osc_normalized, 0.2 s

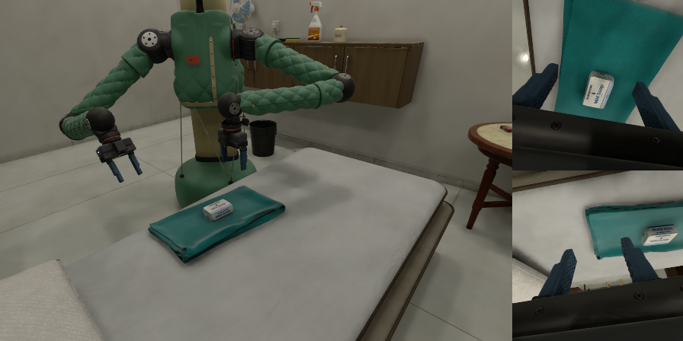R 754 -204 181, 35 42 -84, -77 64 0, 58. L 686 151 183, 1 0 -100, 75 66 1, 95. Camera 1639 200 614, -90 3 -44, 4 100 -2

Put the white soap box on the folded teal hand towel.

[0.001, 0.004, 0.000, 0.000, 0.000, 0.000, -0.06, -0.195, 0.133, 0.064, -0.001, -0.010, 0.110, -0.73]
